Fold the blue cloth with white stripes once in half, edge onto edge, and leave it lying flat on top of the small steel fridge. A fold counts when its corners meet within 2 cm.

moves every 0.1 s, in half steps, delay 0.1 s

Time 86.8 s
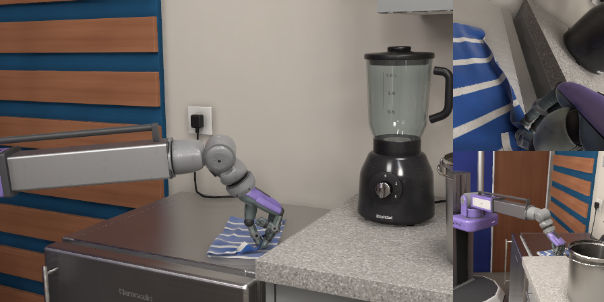C511 R516616602493600498595507531000t518542621i523560622m507553623r492529569l483531561e469566592

Rt496486501i501505501m499514500l500501506
Rt498493501i500502501m500506500r500501503
Rt499498500m500501500r500501503l500501502
Rt500501500l500501502
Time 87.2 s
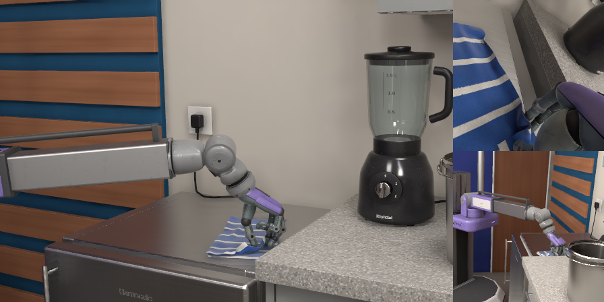C511 R516616602493600498595507531020t515530622i524565623m506565623r492530575l482532566e469566592

Rm500499500r500501503l500501502
Rl500500504
Rl500500503
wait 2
R507488498501502492500t500498500i500502500m500502500
R515476499503506486500t500495500i500505500m500505500
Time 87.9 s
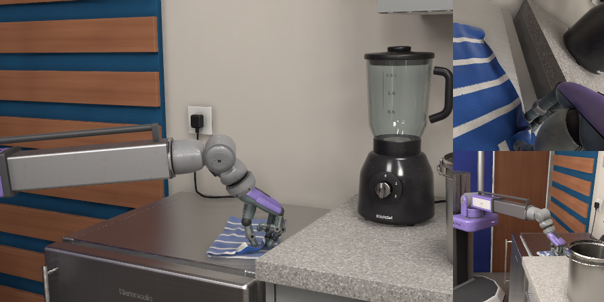C511 R516615602495600498595505530019t515531622i524565623m506565623r492532578l482532570e468565592

R519464501502516488500i500504500
R518460503500528494500
R509468504501534498500
R499480502500536500500
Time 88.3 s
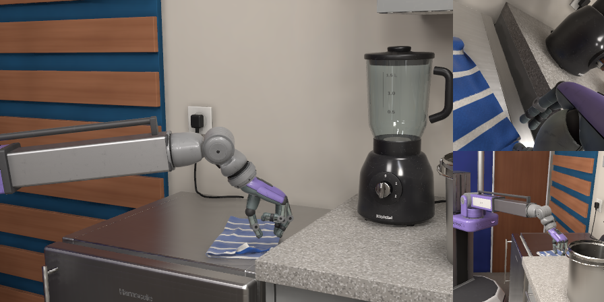C511 R520609602500600500598500518027t515526622i524568623m506569623r492532578l482532570e468562594

R493488502500536500500
R490488503498536499500
R489488502498536499500
R487490501498536499500
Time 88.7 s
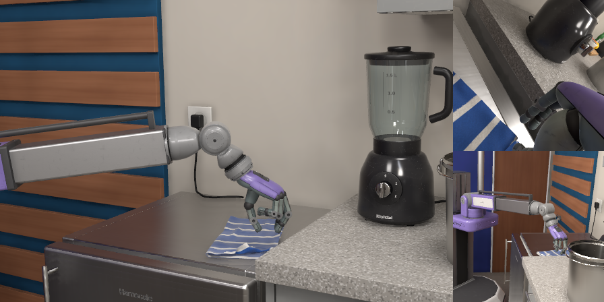C511 R519607603500600500599500490027t515526622i524569623m506569623r492532578l482532570e466559602

R487492501500536500500
R487494501500536500500
R487494501500534500500
R487496501498534499500
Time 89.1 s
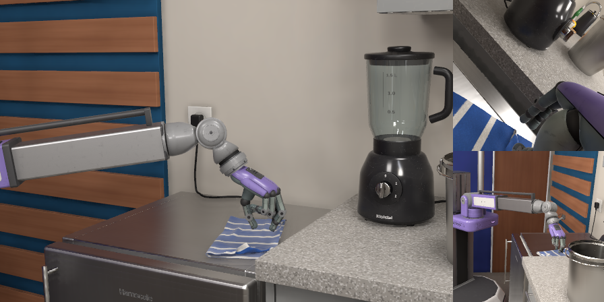C511 R516606603500600500594500465027t515526622i524569623m506569623r492532578l482532570e464558608

R487498499500536500500
R488498498500536500500
R488500498499536502500
R486502497497536501500
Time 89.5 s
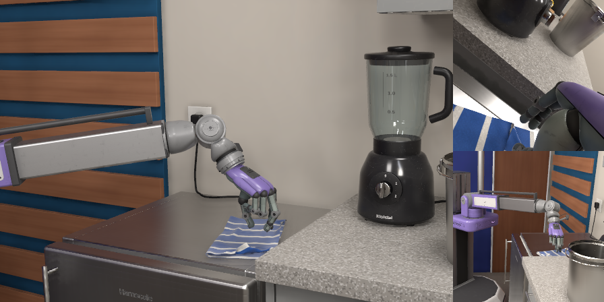C511 R514606603500600500582500443027t515526622i524569623m506569623r492532578l482532570e464558614

R486504497500536500500
R488502498500532500500
R493500497500520500500
hold
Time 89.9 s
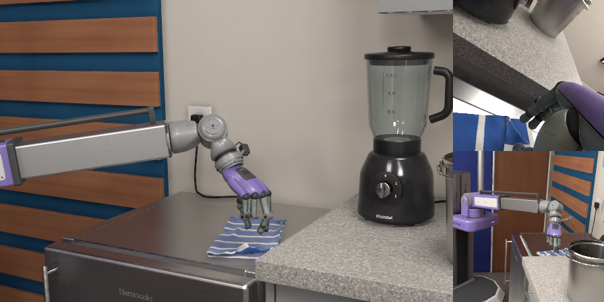C511 R512607603500600500570500428027t515526622i524569623m506569623r492532578l482532570e465559617

hold
hold
R493504495490500492500t500499500i500501500
R487510489480502484500t500495500i500505500m500504500
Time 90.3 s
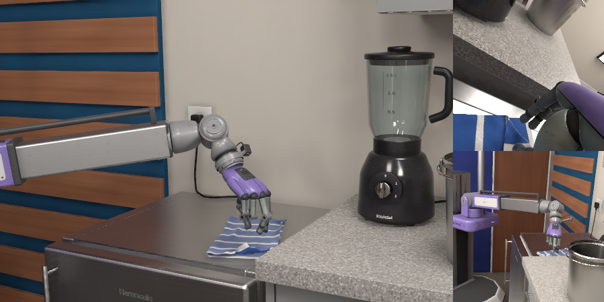C511 R512607602502600498568497427028t515526622i524569623m506569623r492532578l482532570e464560618

R483514487476502478500i500505500m500505500
R486516486478500479500
R489522489482500485500
R493524491489500489500
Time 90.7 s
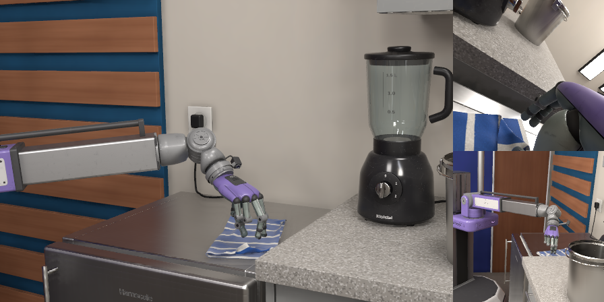C511 R510610599514598485567479428037t515522622i524574623m506574623r492532578l482532570e458567621

R498526495494500493500
R501522498
hold
hold
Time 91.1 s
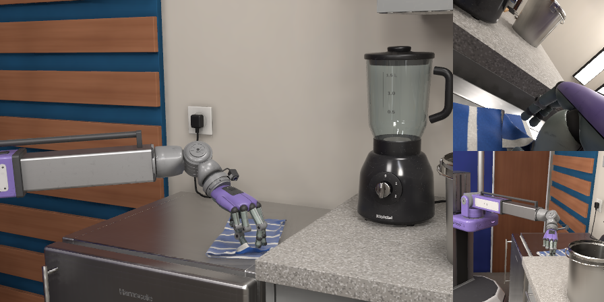C511 R510615599517597481566474429037t515522622i524574623m506574623r492532578l482532570e455574622

hold
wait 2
R501500492
R503500486
R507500481
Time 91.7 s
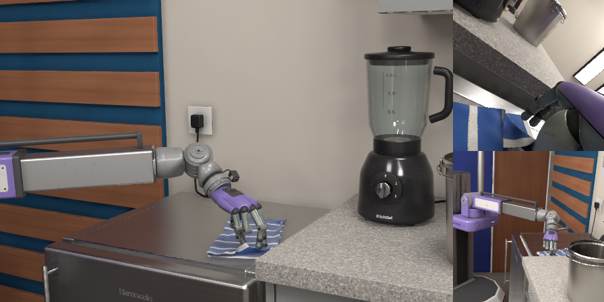C511 R510615598517597481566474429037t515522622i524574623m506574623r492532578l482532570e456574622

R512498479
R516498474
R518496470
R518496470
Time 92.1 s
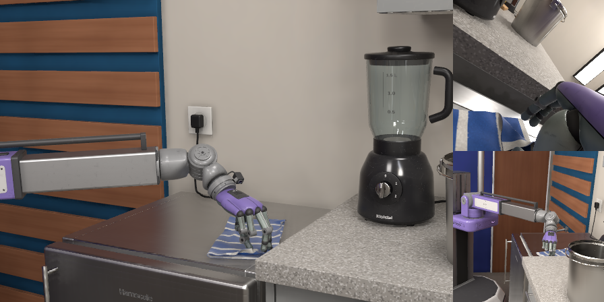C511 R514616593517597481566474429037t515521622i524574623m506574623r492532578l482532570e459575617

R520494471
R520494471
R520490471
R521488474
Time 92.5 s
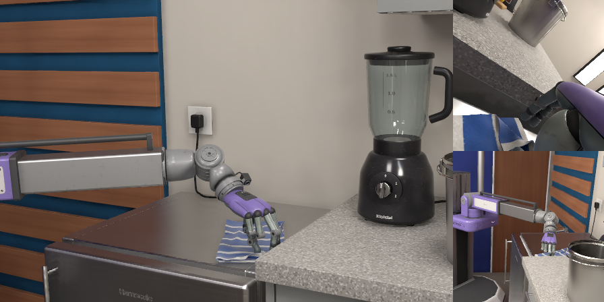C511 R518615587517597481566474429037t515521622i524574623m506574623r492532578l482532570e463574612

R519484477
R515478482
R509468488
R502458501
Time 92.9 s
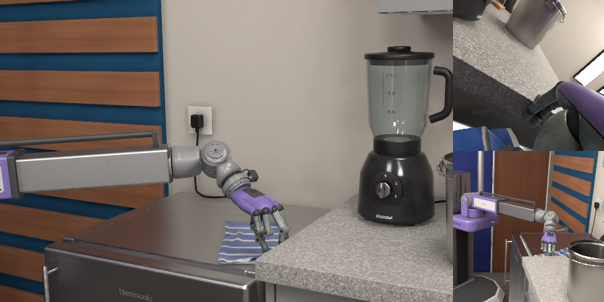C511 R521612584517597481566474429037t515521622i524574623m506574623r492532578l482532570e466572610

R496452509
R494466510
hold
hold
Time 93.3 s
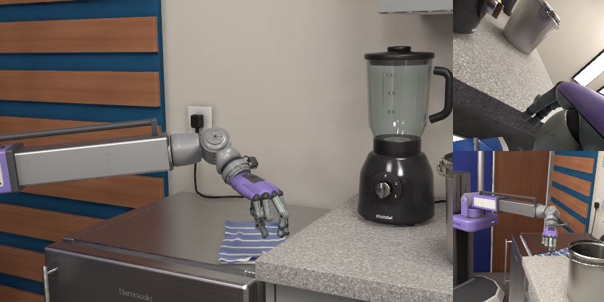C511 R521605585517597481566474429037t515521622i524574623m506574623r492532578l482532570e466565610

hold
R486494531505488504500
R475492565511474511500
R464494589514466514500
R462500594513468516500
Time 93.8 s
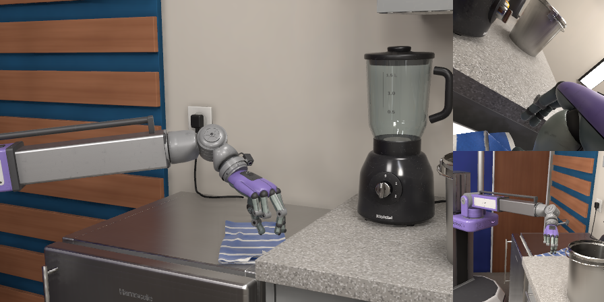C511 R518604594515598487574480436037t515521622i524574623m506574623r492532578l482532570e461562614

R461508596511470515500
R463512597509470514500
R464520593508470514500
R467526586508472514500
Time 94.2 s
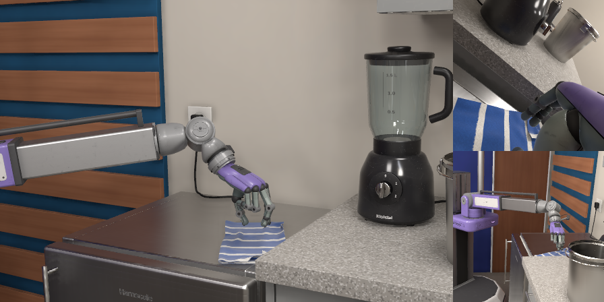C511 R511606611508600495586491449037t515521622i524574623m506574623r492532578l482532570e457561621

R473536565506476511500
R483540538505482508500
R492540516
R497532501
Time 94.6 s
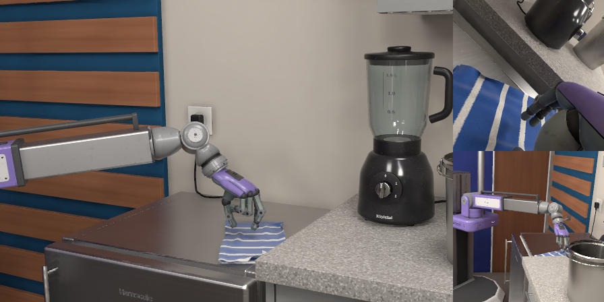C511 R506613624501600499593499464037t515521622i524574623m506574623r492532578l482532570e454565627

R499518497
hold
hold
hold
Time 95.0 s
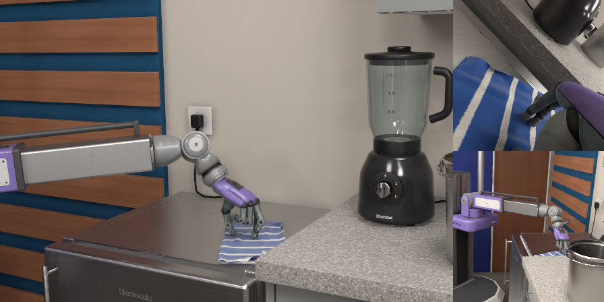C511 R506617625500600500594500465037t515521622i524574623m506574623r492532578l482532570e454568627

R499500497500498500500
hold
R499502497
R498502499
R498502499
hold
Rt501499500
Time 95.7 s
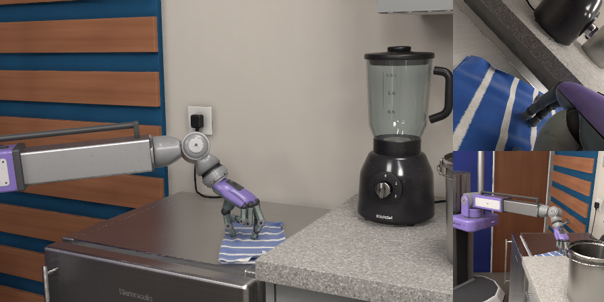C511 R506618625500600500594500466038t515521622i524574623m506574623r492532578l482532570e454569627

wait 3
R493502506500502500500
R489502513502504501500
R481502521502504501500
R477502526500506500500t500499501
R474502529500506500500t500499501
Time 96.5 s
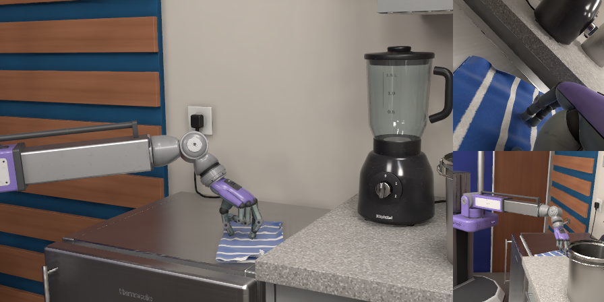C511 R505618627500600500593500464038t515521622i524574623m506575623r492532578l482532570e452569629

R476502529500506500500m500499500
R475502531500506500500
R475502531500506500500
R474502529500506500500
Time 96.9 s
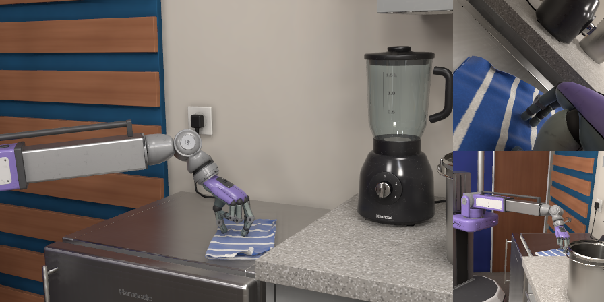C511 R499618634501600500592499460037t515522622i524574623m506574623r492532578l482532570e447569636

R477502527500506500500t501497501
R478502524
R484502520500504500500
R489502511
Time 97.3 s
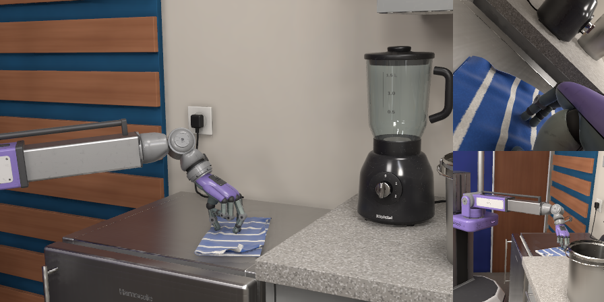C511 R496618638501600500590499457037t515522622i524574623m506574623r492532578l482532570e444569640

Rt501496501
Rt501496500
hold
hold
R498484499t500504500i500495500m500496500
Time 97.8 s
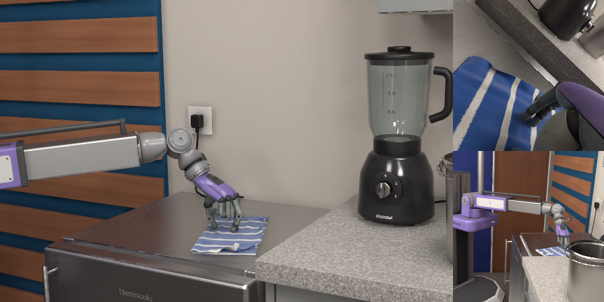C511 R495618640500600500590500456038t515520622i524574623m506574623r492532578l482532570e444569642

R500468496500502500500i500493500m500495500
R503458475500508500500t500505500i500493500m500495500
R509460450500514500500t500505500m500495500
R516470425501516503500t500504500
